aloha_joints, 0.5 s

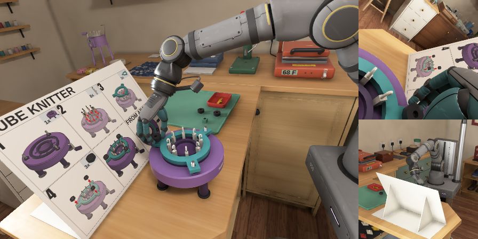R joints 1 34 -6 72 40 58 -73, 596 51 120, 0 0 -100, 63 78 0, 23, tips 13 20 104, 18 54 106, 3 56 105. Torso joints 539. Base. Camera 419 448 425, 23 -82 -52, -97 -20 -11
[0.013, 0.586, -0.105, 1.258, 0.698, 1.019, -1.277, 0.28, 0.013, 0.020, 0.104, 0.018, 0.054, 0.106, 0.003, 0.056, 0.105, 0.539, 0.000, 0.000, 0.000]

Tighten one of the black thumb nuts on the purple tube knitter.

[-0.466, 0.436, -0.497, 1.546, 0.327, 0.578, -0.178, 0.05, 0.014, 0.037, 0.100, 0.017, 0.043, 0.102, 0.004, 0.046, 0.103, 0.539, 0.000, 0.000, 0.000]
